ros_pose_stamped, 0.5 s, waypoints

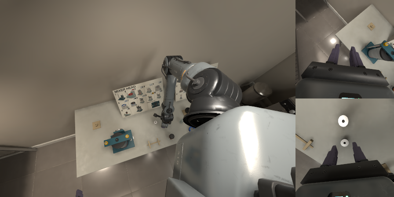R 93 -327 60, 0 0 -100, 0 -100 0, 48. L 470 197 344, 55 -21 -81, -36 -93 0, 34. Camera 174 -61 1049, 10 -43 -90, -97 -22 0
right_pose: {position: {x: 0.0935, y: -0.3270, z: 0.0598}, orientation: {x: -1.000, y: 0.000, z: -0.002, w: 0.001}}
right_gripper: {position: 0.0482}
left_pose: {position: {x: 0.4702, y: 0.1966, z: 0.3441}, orientation: {x: 0.934, y: -0.175, z: 0.305, w: 0.058}}
left_gripper: {position: 0.0342}

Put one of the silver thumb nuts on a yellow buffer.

right_pose: {position: {x: 0.0937, y: -0.3276, z: 0.0148}, orientation: {x: -1.000, y: 0.000, z: 0.002, w: 0.000}}
left_pose: {position: {x: 0.4701, y: 0.1966, z: 0.3441}, orientation: {x: 0.934, y: -0.175, z: 0.305, w: 0.058}}
